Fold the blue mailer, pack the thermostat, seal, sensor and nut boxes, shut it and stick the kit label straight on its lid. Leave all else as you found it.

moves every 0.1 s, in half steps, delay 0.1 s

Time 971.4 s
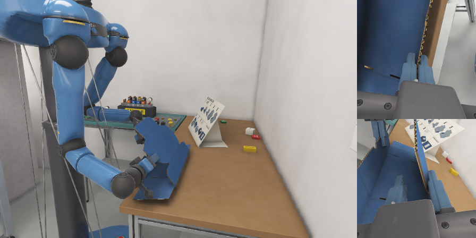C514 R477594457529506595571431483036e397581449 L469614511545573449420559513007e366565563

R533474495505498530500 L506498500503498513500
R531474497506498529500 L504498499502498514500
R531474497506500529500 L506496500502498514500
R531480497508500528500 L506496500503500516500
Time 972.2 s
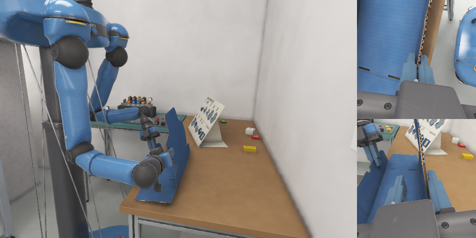C514 R492585455524508597593471480036e410582439 L472613511527584453409538515006e378573558

R532486494508498528511 L507498499503500519500
R529488496507498526500 L507498499503500519500
R524492498508500525523 L507498499503500516500
R521496497508502525500 L507498499503500516500
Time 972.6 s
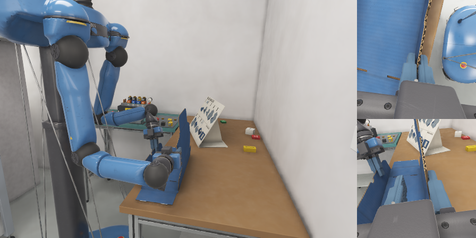C514 R499583453521506597597492479036e417581435 L473612510515588454404525516006e388577555

R519496497507500523534 L507498499503500519500
R519494497505500524500 L507496499503498519500
R521494497507500526520 L507496499502498517500
R526496499508500525500 L506498498502500511500
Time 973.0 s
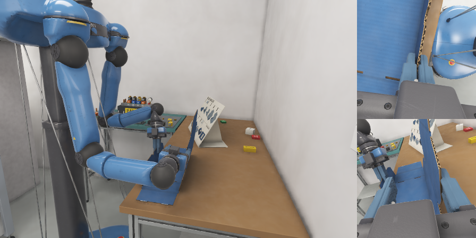C514 R503581453521505598597512479070e421581433 L475612510503590456402512516006e397580552

R527496498508502525512 L503500497501500507500
R526496496508502525500 L502502499501500507500
R523496496508502525500
R514498498 L500500500500500503500
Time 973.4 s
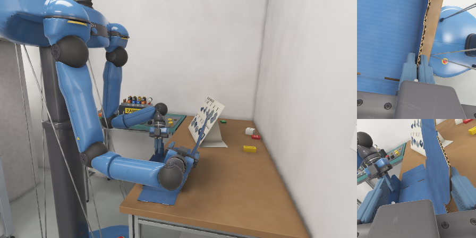C514 R509581452521503598593532480094e426580431 L476612510497590457401504516006e402581551

R506498500501500504500 L500500500
hold
hold
R504502499500502503500
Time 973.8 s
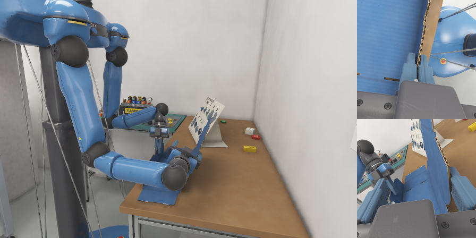C514 R511580452521502598590539480094e428579430 L476612510496590457401503516006e403581551

R510504499501502507500
R516506500502504511500
R520510499502504514500
R523512499503504516500
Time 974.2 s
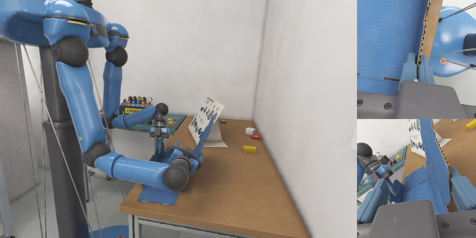C514 R513581452523502597588543479094e429579430 L476612510496590457401503516006e403581551

R524510498503506516500
R521510497503506516500
R521510497503504516500
R523508496503504516500
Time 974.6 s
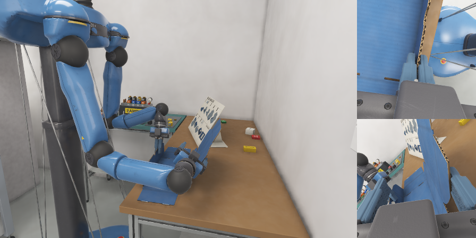C514 R518584451526503597581554477094e431578429 L476612510496590457401503516006e403581551

R524508498503506516500
R521510497503506516500
R519510497502504514500
R517508498502504511500
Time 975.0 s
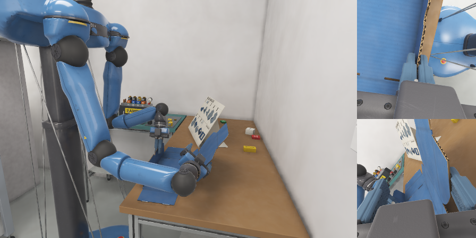C514 R524586450529504596573564476094e434577428 L476612510496590457401503516006e403581551

R513506500501504510500
R506504500
hold
R500500500
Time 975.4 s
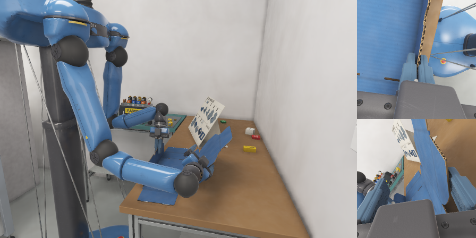C514 R526587450531505595567569475094e436577428 L476612510496590457401503516006e403581551

hold
L500500500500500500540
L500500500500500500540
L500498500500500500540
L500498500500500500540
L500500500500500500540
L500500500500500500540
L500500500500500500540
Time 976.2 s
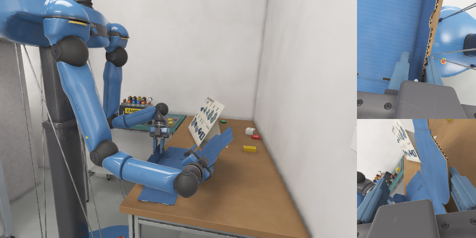C514 R526587450531505595567569474094e436577428 L476612510496590457401503516032e403581551

L500500500500500500540
L500500500500500500540
L500500500500500500539
hold
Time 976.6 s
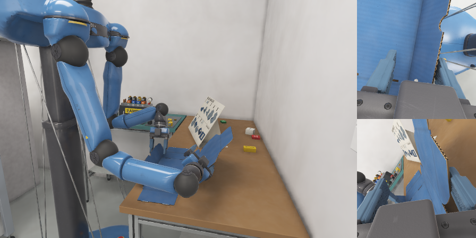C514 R526587450531505595567569474094e436577428 L476612510496590457401503516069e403581551

hold
hold
hold
L498496501
Re502492499 L500492500e500494500
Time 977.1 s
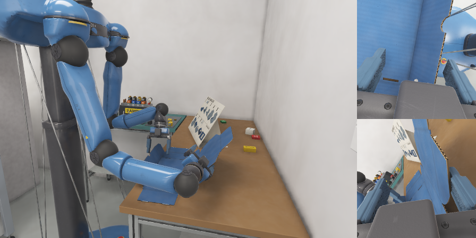C514 R526587450531505595567569474094e436577428 L476612510496590457401503516094e403581551

R500500500e504484499 L500486500e500486500
Re504476499 L500478500e500478500
Re506470498 L500472500e500472500
Re506464498 L500468500e500468500
